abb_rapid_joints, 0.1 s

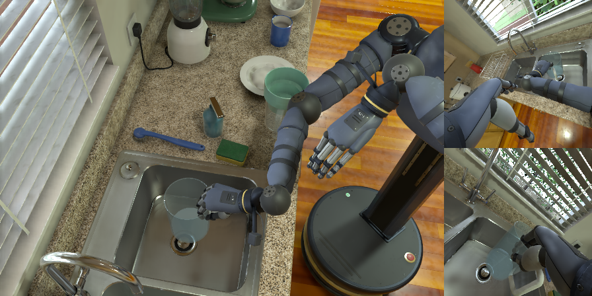R joints 69 5 -63 50 0 -91 85, 754 -177 1035, 23 -28 -93, 61 -71 36, 0, tips 17 41 123, 21 55 125, 5 49 125, -12 51 121, -27 64 109. L joints 113 12 -78 94 76 -99 79, 509 -35 1297, 0 0 -100, -100 0 0, 96, tips 15 12 123, 21 -106 124, 4 -106 125, -13 -107 122, -28 -104 102. Torso joints 780. Camera 1008 237 2028, -34 -47 -81, -82 57 1
T_ROB_R: MoveAbsJ [68.8,5.2,-63.3,49.9,0.0,-90.9,85.4], vmax, fine, tool0;
T_ROB_R: g_MoveTo 0.0;
T_ROB_R: Set_thumb [17.2,41.3,123.2];
T_ROB_R: Set_index [20.7,55.1,125.4];
T_ROB_R: Set_middle [4.5,49.0,124.9];
T_ROB_R: Set_ring [-12.2,50.9,121.3];
T_ROB_R: Set_little [-26.8,64.1,109.2];
T_ROB_L: MoveAbsJ [112.5,12.5,-78.2,94.3,76.4,-99.5,79.3], vmax, fine, tool0;
T_ROB_L: g_MoveTo 96.0;
T_ROB_L: Set_thumb [15.0,12.0,123.1];
T_ROB_L: Set_index [21.1,-105.6,124.2];
T_ROB_L: Set_middle [4.0,-106.2,125.3];
T_ROB_L: Set_ring [-12.6,-106.9,121.5];
T_ROB_L: Set_little [-28.2,-104.4,102.2];
Set_torso [780.2];

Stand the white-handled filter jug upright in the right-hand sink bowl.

T_ROB_R: MoveAbsJ [65.2,3.2,-64.1,44.8,-2.6,-86.0,89.1], vmax, fine, tool0;
T_ROB_R: g_MoveTo 0.1;
T_ROB_R: Set_thumb [14.2,74.3,104.2];
T_ROB_R: Set_index [19.8,32.1,114.0];
T_ROB_R: Set_middle [4.9,40.8,120.3];
T_ROB_R: Set_ring [-12.0,47.0,119.5];
T_ROB_R: Set_little [-26.5,62.9,109.0];
T_ROB_L: MoveAbsJ [112.5,12.5,-78.1,94.4,76.4,-99.5,79.4], vmax, fine, tool0;
